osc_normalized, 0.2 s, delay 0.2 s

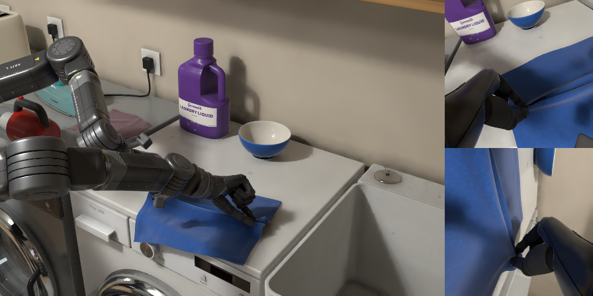R 764 -140 883, 63 -40 -67, 54 84 0, 0, tips 14 36 125, 17 53 126, 6 44 64, -9 41 57, -22 41 52. L 571 -13 887, 30 -20 -93, -54 -84 0, 0, tips 17 -36 124, 17 -52 126, 6 -45 63, -10 -42 57, -22 -41 51. Camera 531 -1107 1615, 15 86 -49, 99 -17 1

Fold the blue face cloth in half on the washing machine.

[-0.130, -0.099, 0.132, 0.002, 0.000, -0.107, 1.00, 0.000, 0.000, 0.000, 0.000, 0.000, 0.000, 0.000, 0.000, 0.000, -0.001, 0.008, -0.004, 0.000, 0.000, 0.000, -0.062, -0.030, 0.133, 0.002, 0.000, -0.109, 1.00, 0.000, 0.000, 0.000, 0.000, 0.000, 0.000, 0.000, 0.000, 0.000, 0.000, 0.000, 0.000, 0.000, 0.000, 0.000]
